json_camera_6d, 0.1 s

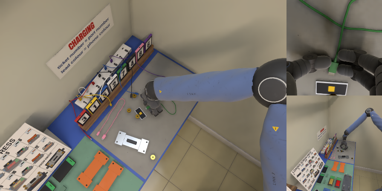R 41 65 1107, -2 36 93, 63 73 -27, 10, tips 0 -17 157, 15 16 158, -15 16 159. Base. Camera 1880, 1 -35 -94
{"arm": {"position": [0.041, 0.065, 1.107], "rotation": [0.777, -0.583, 0.236, 0.629, 0.729, -0.269], "gripper": 0.010, "thumb": [0.000, -0.017, 0.157], "index": [0.015, 0.016, 0.158], "middle": [-0.015, 0.016, 0.159]}, "base": [0.000, 0.000, 0.000]}

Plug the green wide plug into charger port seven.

{"arm": {"position": [0.041, 0.065, 1.110], "rotation": [0.777, -0.583, 0.236, 0.629, 0.730, -0.269], "gripper": 0.006, "thumb": [0.000, -0.016, 0.157], "index": [0.015, 0.014, 0.158], "middle": [-0.015, 0.013, 0.158]}, "base": [0.000, 0.000, 0.000]}
